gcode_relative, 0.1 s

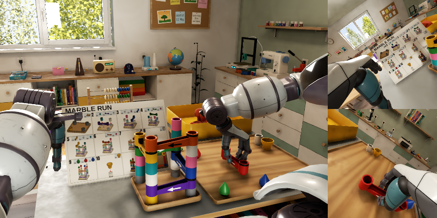R 727 -219 53, 0 0 -100, -18 -98 0, 19, tips 22 39 152, 33 79 154, 9 78 154. L 808 445 205, 20 -6 -98, -94 26 -21, 119, tips 22 14 152, 30 -130 154, 6 -130 154. Camera -97 578 604, 83 -47 -29, -49 -87 1

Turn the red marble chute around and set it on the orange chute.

T1 G91 G1 X0.2 Y0.3 Z23.1 A0.0 B0.0 C0.0 S4.2
T2 G91 G1 X-0.1 Y0.1 Z0.0
